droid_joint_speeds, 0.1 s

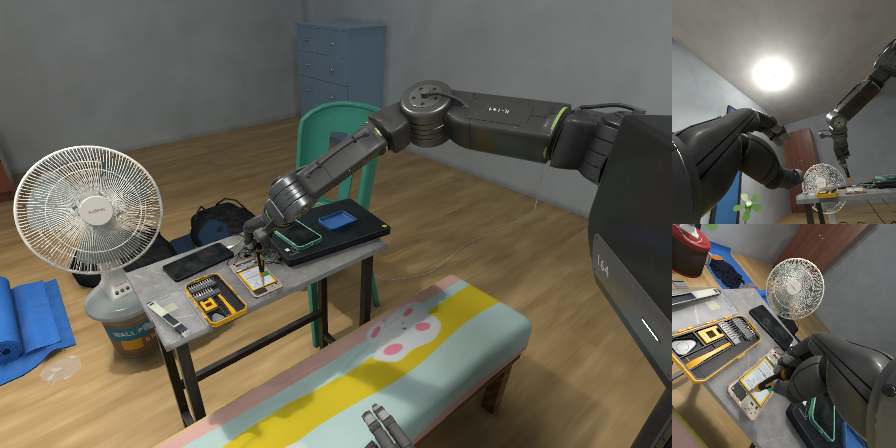R joints 94 33 -123 71 57 -57 90, 672 -296 101, 3 -8 -100, 83 -55 7, 6, tips 13 31 104, 19 48 105, 5 49 105, -8 36 46, -19 35 42. L joints -8 42 -38 109 26 38 25, 398 83 110, 53 -82 -19, -42 -7 -90, 41, tips 12 -13 105, 20 -66 106, 5 -66 105, -8 -34 55, -18 -33 50. Torso joints 552. Camera 416 414 602, 11 -86 -50, -99 -12 0

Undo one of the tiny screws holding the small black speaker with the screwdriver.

[-0.01, 0.29, 0.02, 0.00, 0.32, 0.95, -1.45, 1.00, 0.000, 0.000, 0.000, 0.000, 0.000, 0.000, 0.000, 0.000, 0.000, 0.000, 0.000, 0.000, 0.000, 0.000, 0.000, 0.00, 0.00, 0.00, 0.00, 0.00, 0.00, 0.00, 0.49, 0.000, 0.000, 0.000, 0.000, 0.000, 0.000, 0.000, 0.000, 0.000, 0.000, 0.000, 0.000, 0.000, 0.000, 0.000, 0.000]
